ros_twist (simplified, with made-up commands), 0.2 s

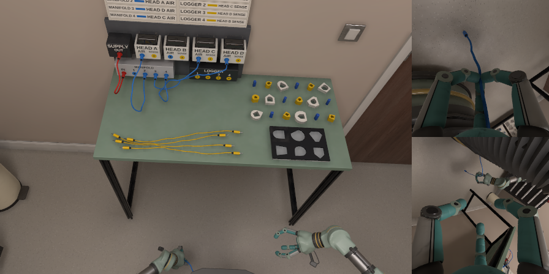R 391 -244 667, 0 77 -64, 1 64 77, 59, tips 0 -38 147, 33 19 147, -32 19 147. L 408 170 272, 25 -29 -92, 97 2 26, 0, tips 0 9 133, 7 -5 133, -4 -3 133. Base. Camera 46 122 2035, 53 -3 -85, 3 -100 5

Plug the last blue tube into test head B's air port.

right_twist: {linear: {x: 0.004, y: -0.003, z: 0.065}, angular: {x: 0.00, y: 0.00, z: 0.00}}
right_gripper: {position: 0.059}
right_thumb: {thumb_x: 0.000, thumb_y: 0.000, thumb_z: 0.000}
right_index: {index_x: 0.000, index_y: 0.000, index_z: 0.000}
right_middle: {middle_x: 0.000, middle_y: 0.000, middle_z: 0.000}
left_twist: {linear: {x: 0.001, y: 0.003, z: 0.062}, angular: {x: 0.00, y: 0.00, z: 0.00}}
left_gripper: {position: 0.000}
left_thumb: {thumb_x: 0.000, thumb_y: 0.000, thumb_z: 0.000}
left_index: {index_x: 0.000, index_y: 0.000, index_z: 0.000}
left_middle: {middle_x: 0.000, middle_y: 0.000, middle_z: 0.000}
cmd_vel: {linear: {x: 0.000, y: 0.000}, angular: {z: 0.00}}
